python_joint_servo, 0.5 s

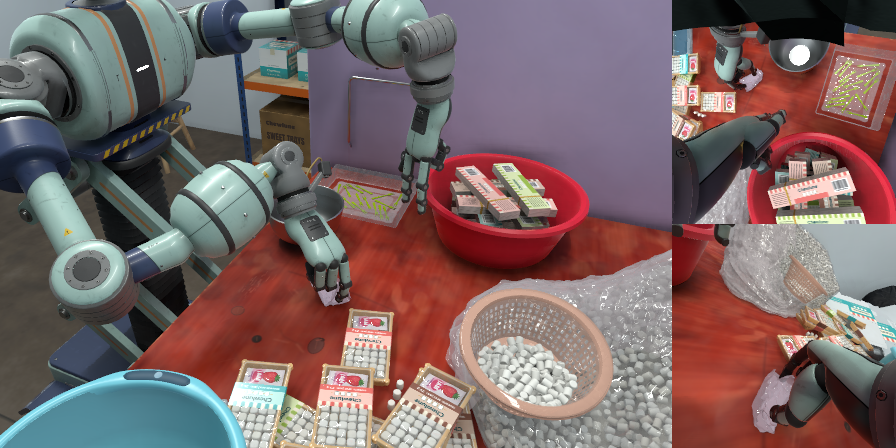R joints 57 30 -64 110 26 -110 90, 550 -141 15, 0 1 -100, 84 -54 0, 17, tips 15 22 124, 20 72 125, 6 35 74, -10 32 70. L joints 102 -2 -96 40 91 -91 -87, 691 62 185, 49 56 -67, 37 56 74, 0, tips 55 -103 75, 27 -144 97, 5 -41 64, -18 -145 97. Torso joints 229. Camera 816 -736 575, -32 77 -55, 92 39 0
right.servo_j([0.992, 0.520, -1.112, 1.916, 0.450, -1.914, 1.572])
right.gripper.move(0.017)
right.move_thumb(0.015, 0.022, 0.124)
right.move_index(0.020, 0.072, 0.125)
right.move_middle(0.006, 0.035, 0.074)
right.move_ring(-0.010, 0.032, 0.070)
left.servo_j([1.781, -0.029, -1.682, 0.699, 1.593, -1.593, -1.513])
left.gripper.move(0.000)
left.move_thumb(0.055, -0.103, 0.075)
left.move_index(0.027, -0.144, 0.097)
left.move_middle(0.005, -0.041, 0.064)
left.move_ring(-0.018, -0.145, 0.097)
torso.move(0.229)

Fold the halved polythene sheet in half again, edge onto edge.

right.servo_j([1.004, 0.519, -1.099, 1.928, 0.458, -1.937, 1.564])
right.move_thumb(0.014, 0.020, 0.125)
right.move_middle(0.006, 0.034, 0.075)
right.move_ring(-0.010, 0.032, 0.069)
left.move_index(0.027, -0.143, 0.097)
left.move_ring(-0.018, -0.144, 0.097)
